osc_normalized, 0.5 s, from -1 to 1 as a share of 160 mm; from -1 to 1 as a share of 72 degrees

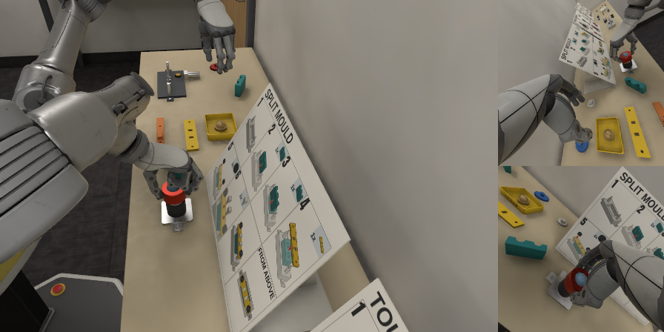R 415 139 77, 0 0 -100, 91 41 0, 45, tips 13 18 134, 27 79 135, 7 79 135, -12 47 60. L 458 470 224, 0 0 -100, -64 77 0, 58, tips 13 -14 134, 25 -88 135, 7 -88 135, -11 -44 71. Camera 602 -385 625, -4 75 -66, 100 8 4

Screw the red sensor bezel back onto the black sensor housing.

[0.000, -0.005, -0.002, 0.005, 0.000, -0.357, 0.43, 0.000, 0.000, 0.000, 0.000, 0.000, 0.000, 0.000, 0.000, 0.000, 0.000, 0.000, 0.000, 0.000, 0.000, 0.000, 0.000, 0.000, 0.000, -0.12, 0.000, 0.000, 0.000, 0.000, 0.000, 0.000, 0.000, 0.000, 0.000, 0.000, 0.000, 0.000]
